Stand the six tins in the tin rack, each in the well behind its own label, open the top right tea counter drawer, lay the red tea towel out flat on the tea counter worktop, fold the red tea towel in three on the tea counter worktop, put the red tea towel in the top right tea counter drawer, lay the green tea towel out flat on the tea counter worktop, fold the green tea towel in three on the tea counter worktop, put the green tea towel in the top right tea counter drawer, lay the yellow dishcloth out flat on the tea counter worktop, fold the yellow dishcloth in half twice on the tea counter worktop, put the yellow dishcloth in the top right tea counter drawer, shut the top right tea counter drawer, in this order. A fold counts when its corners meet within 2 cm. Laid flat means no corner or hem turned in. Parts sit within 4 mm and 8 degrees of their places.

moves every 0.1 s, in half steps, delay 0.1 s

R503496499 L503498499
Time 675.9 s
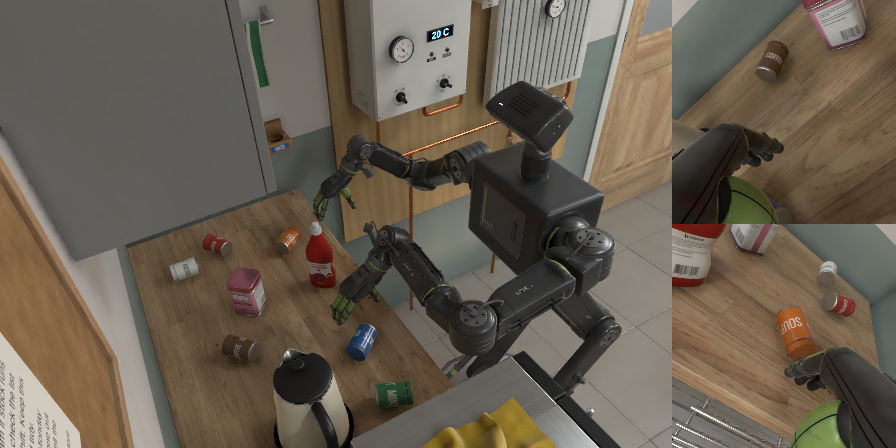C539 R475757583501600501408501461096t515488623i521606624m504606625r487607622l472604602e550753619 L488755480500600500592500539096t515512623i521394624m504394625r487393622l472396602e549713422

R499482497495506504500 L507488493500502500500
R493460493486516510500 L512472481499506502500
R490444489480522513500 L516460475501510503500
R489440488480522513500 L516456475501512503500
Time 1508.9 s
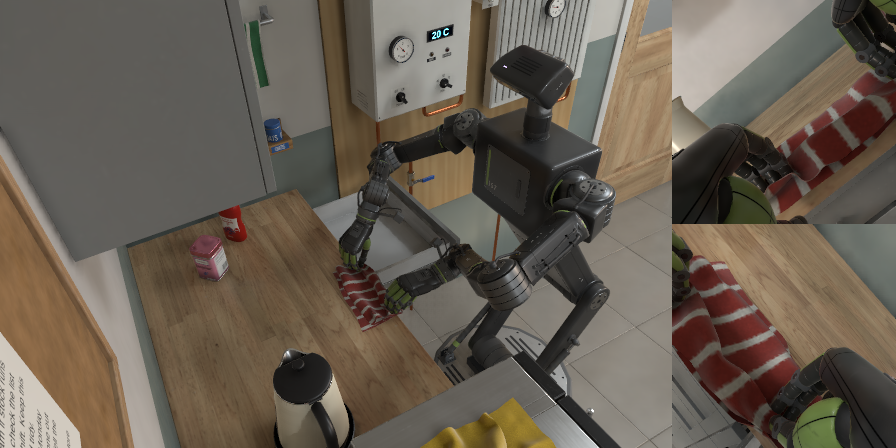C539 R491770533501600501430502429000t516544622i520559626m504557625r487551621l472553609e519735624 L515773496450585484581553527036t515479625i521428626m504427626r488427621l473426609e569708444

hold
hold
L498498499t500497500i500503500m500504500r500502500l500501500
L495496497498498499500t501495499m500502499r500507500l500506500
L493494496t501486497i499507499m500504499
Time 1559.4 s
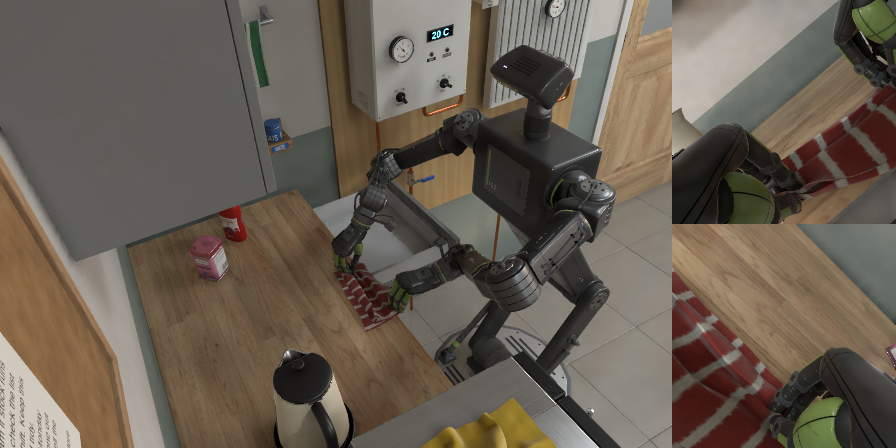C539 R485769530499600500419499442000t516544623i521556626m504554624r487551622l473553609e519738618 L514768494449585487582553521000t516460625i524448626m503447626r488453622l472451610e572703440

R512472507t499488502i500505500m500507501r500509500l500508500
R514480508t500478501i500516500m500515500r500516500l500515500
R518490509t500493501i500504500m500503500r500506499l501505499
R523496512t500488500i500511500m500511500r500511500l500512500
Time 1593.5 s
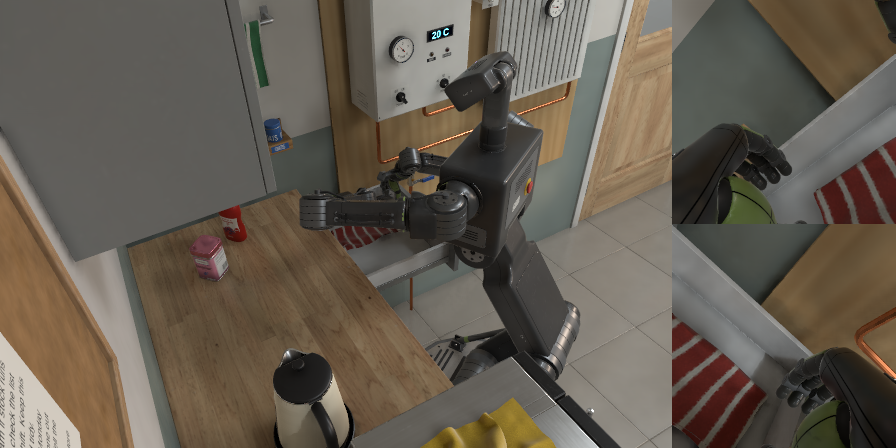C539 R523774625505600501449502586044t515518624i521576625m504576625r487576622l473579609e595755637 L481773604480595524543531415044t515483625i521424625m504424625r488424622l472422609e468699512

R507442516506498501500e480400584 L493442503
R506440513505498503500e484412563 L491438499503500502500
R507438511505496503500e491420549 L490438496
R506454509e495444530 L492454495502500501500
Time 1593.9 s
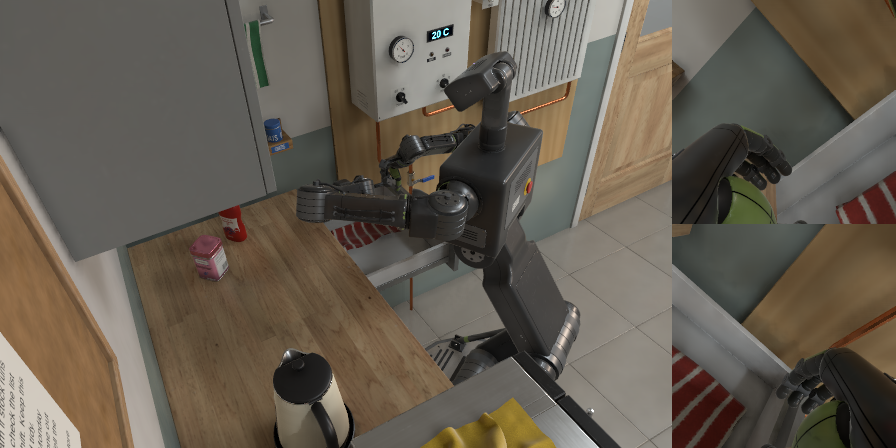C539 R524762629503600505448497585044t515518624i521576625m504576625r487576622l473579609e591735652 L479761604478594526542533416044t515483625i521424625m504424625r488424622l472422609e468691509

R502476504e497474512
R500496500500500500500
hold
Rr500501500l500501500 L501498498i500499500m500499500r500499500l500499500
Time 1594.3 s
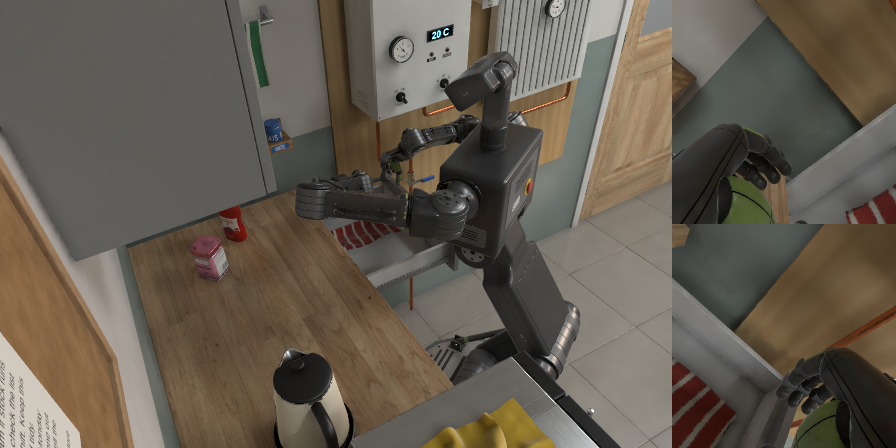C539 R524760630503600506447497585044t515518624i521576625m504576625r487576622l473579609e591732654 L479758604478594527542534416044t515483625i521424625m504424625r487424622l472422609e468689508

R500496496498498503500 L499484494506498494500
R497492493493494507500t500499500m500501500 L494466487513492487500r500499500
R494490491491490511500i500501500r500501500 L489454479518488483500t500502499i500498500m500498500r500498500l500498500
R492490490491490511500 L490452478518488483500t500501499i500499500m500499500r500499500l500499500
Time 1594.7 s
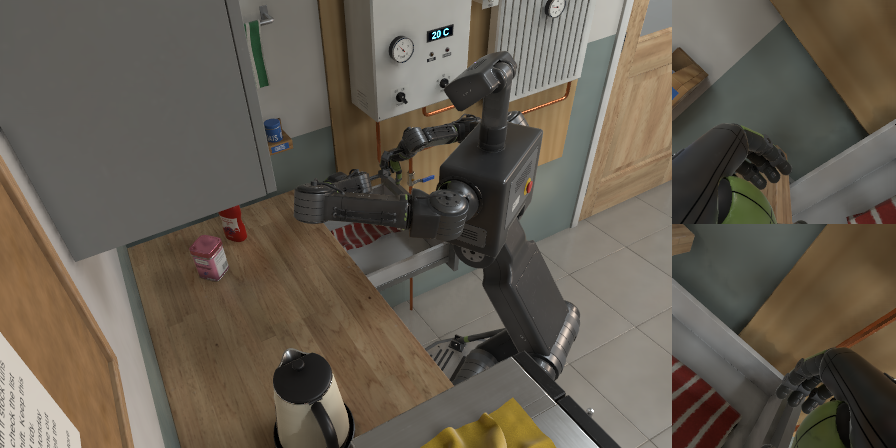C539 R523759628498600501444498583045t515517624i521577625m504577625r487577622l473579609e594732654 L477753602484593533549536421045t515483625i521423625m504423625r487422622l472420609e467689501

R493490493491490511500t500499500m500501500l500501500 L489452479516488482500t500502500i500498500m500498500r500498500l500498500
R492490495489490510500i500501500r500501500 L491452480517488480500e500490455
R494492494489490510500t500499500l500501500 L491452480517488480500t500502500i500498500m500498500r500498500l500498500
R494492494491490511500m500501500 L491452480516488482500t500501500m500499500
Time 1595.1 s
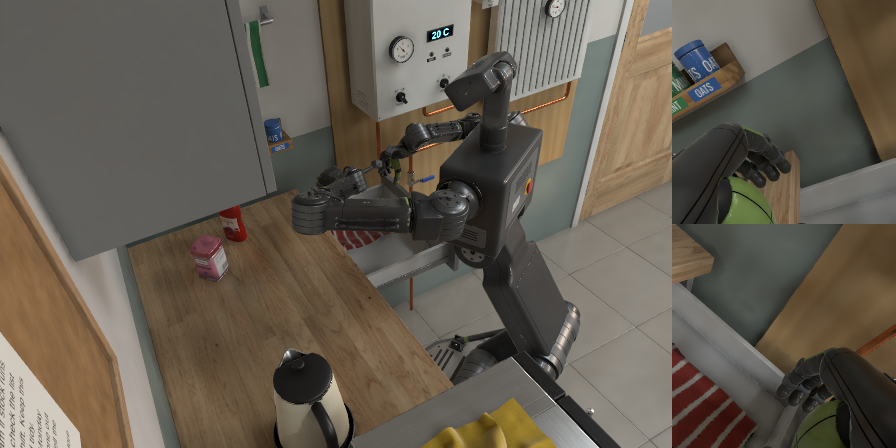C539 R520757627491599493438500579047t515516624i521578625m504578625r487578622l473580609e599732655 L475742598494590544561538431050t515485624i521421625m504421625r487420622l472418609e467688491

R493490493490490513500t500499500i500501500r500501500l500501500 L491452480518490483500t500502500i500498500m500498500r500498500l500498500
R493490493488490511500 L491452480519490481500t500501500m500499500r500499500l500499500
R493490493489490510500t500498500i500501500m500501500r500501500l500501500 L491454480517488480500t500503500i500498500m500498500r500498500l500498500
R493492493491490511500 L491454480516488482500t500501500i500499500m500499500r500499500l500499500e506494464
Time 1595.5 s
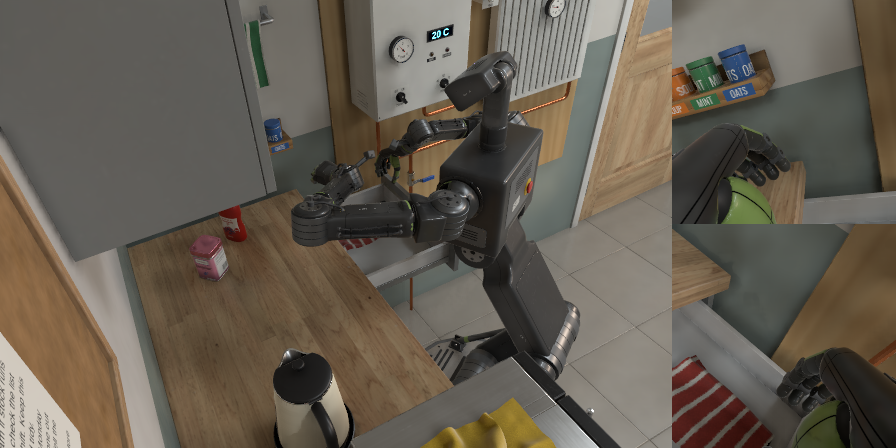C539 R518756625484598485432501574049t514515624i521579625m504579625r487579622l473581609e604731656 L474732595502584555572537441053t515487624i521419625m504419625r487419622l472416609e468688482

R493492493491490511500i500501500m500501500r500501500l500501500 L491454480516488482500t500503500i500498500m500498500r500497500l500498500e508490465
R494492494491490511500 L493452481516488482500t500501500i500499500m500499500r500499500l500499500
R494492494488490511500i500501500m500501500r500501500l500501500 L493454481517488480500t500503500i500497500m500497500r500497500l500498500
R493490493488490511500 L491452480519488481500t500501500i500499500m500499500r500499500l500499500
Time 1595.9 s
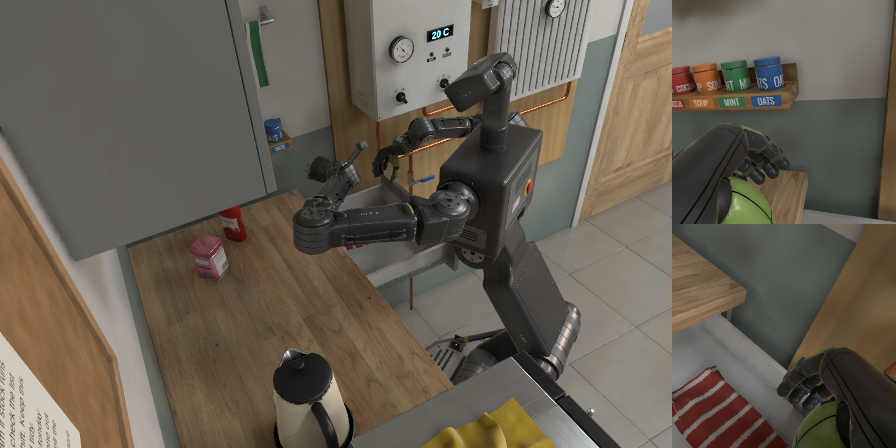C539 R516754624478594476427500568051t514514624i521579625m504580625r487580622l473582609e609731656 L472722591508575565582532452057t515489624i521417625m504417625r487416622l472414609e469687474

R494492494493494507500 L491454480518488483500t500502500i500497500m500497500r500498500l501498500
R499496497498498503500 L493454481516488482500i500499500m500499500r500499500l501499500
R501498498 L493454481516490482500t500503500i500497500m500498500r500497500l500498500
L494454480519490481500t500501500i500499500r500499500l500499500
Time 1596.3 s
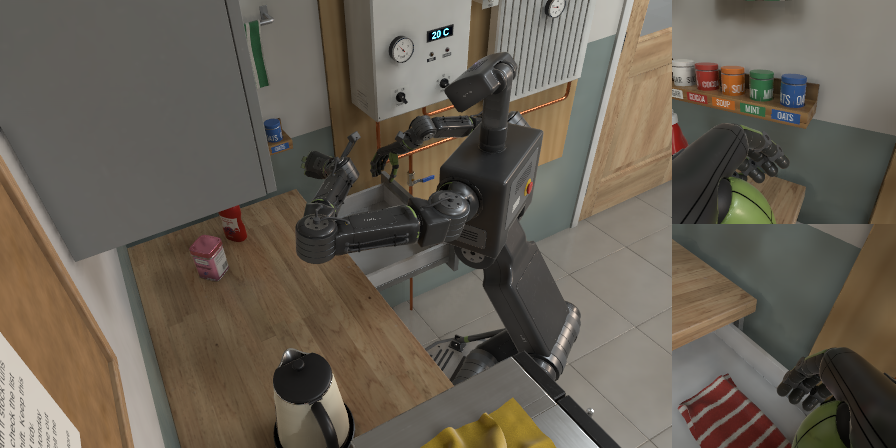C539 R515754623475593472425500566051t514514624i521580625m504580625r487580622l473583609e610731656 L470712588512565575589526463062t515492624i521415625m504415625r487414622l473412609e471687468

L494454480519488481500t500502500i500498500m500498500r500498500l500498500e510494476
L493454481516488482500i500499500r500499500l501500500
L493454481516488482500t500503500i500498500m500497500r500497500l500498499
L493454481516488482500t500501500i500499500m500499500r500499500l500499500
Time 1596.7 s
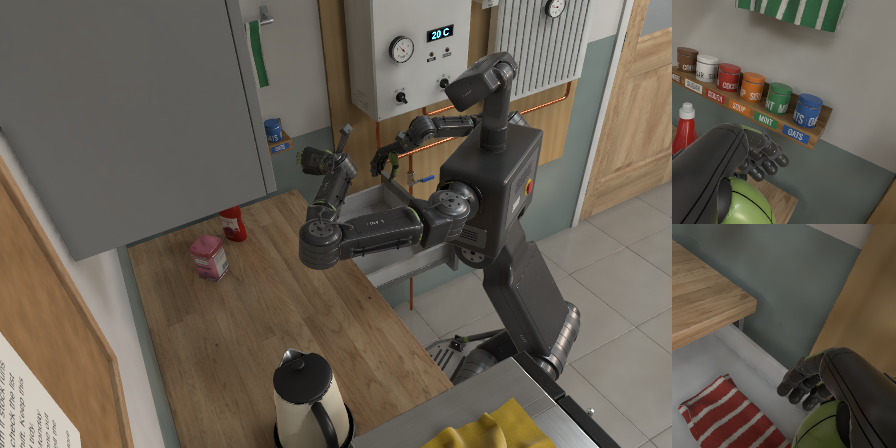C539 R515753623475593472425500566051t514514624i521580625m504580625r487580622l473583609e610731656 L468702584513553584595517474066t515494624i521413625m504413625r487412622l473411609e473686462

L493454481516488482500t500502500i500498500m500498500r500498500l499497499
L494454482519488481500m500499500r500499500l499497499
L494454482519488481500t500503500i500497500m500497500r500497500l500497499
L493454481516490482500m500498500r500498500
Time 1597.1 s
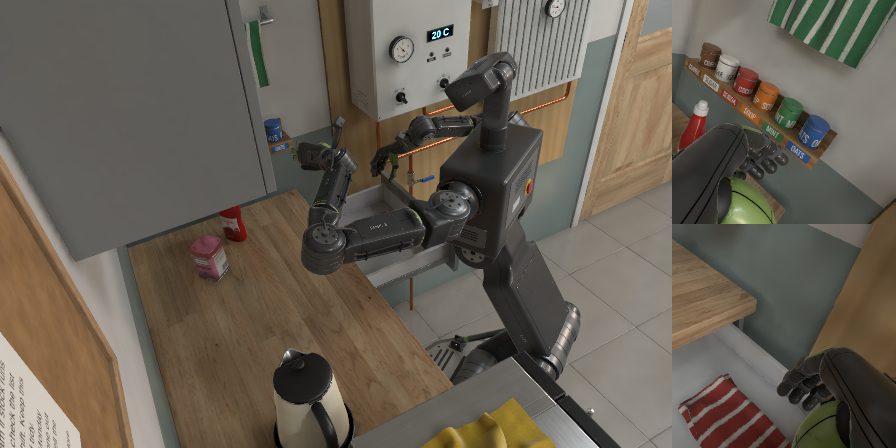C539 R515753623475593472425500566051t514514624i521580625m504580625r487580622l473583609e610731656 L466692581512540591599505485070t515496624i521411625m504410625r487410622l472408608e475686459

L497464486513492487500
hold
L501496498
hold
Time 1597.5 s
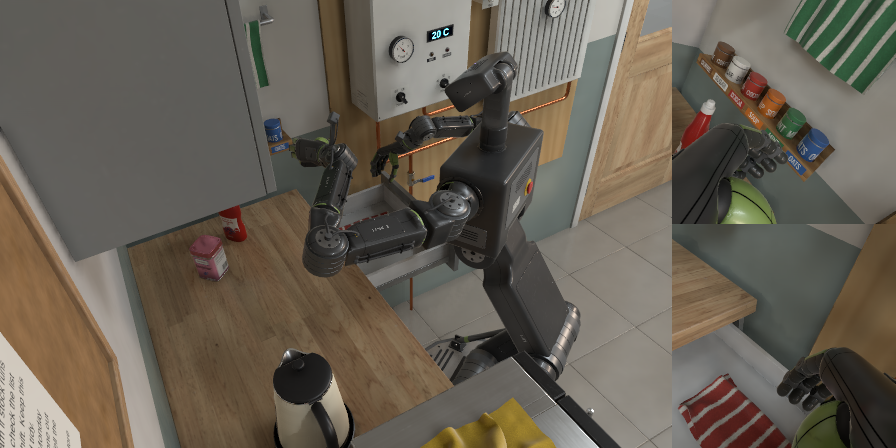C539 R515753623475593472425500566051t514514624i521580625m504580625r487580622l473583609e610731656 L465688579511534593599500488073t515497624i521409625m504409625r487409622l473407608e476686457

hold
Re499506497
Re498532485
Re494554472
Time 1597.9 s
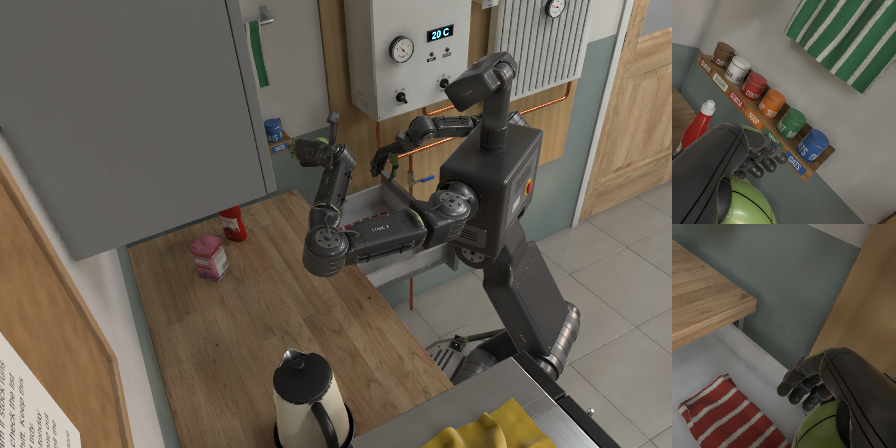C539 R515753623475593472425500566051t514514624i521580625m504580625r487580622l473583609e610733655 L465688579511534593599500488073t515497624i521409625m504409625r487409622l473407608e476686457

Re491562466
Re487562461
Re485562455
R502500501500500500500e483560452
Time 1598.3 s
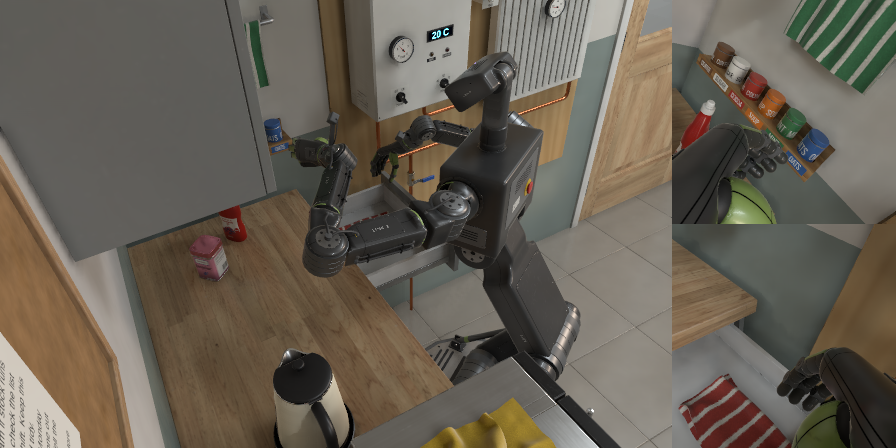C539 R515753623475593472425500566051t514514624i521580625m504580625r487580622l473583609e607746646 L465688579511534593599500488073t515497624i521409625m504409625r487409622l473407608e476686457

Re486544463
hold
hold
R503498499
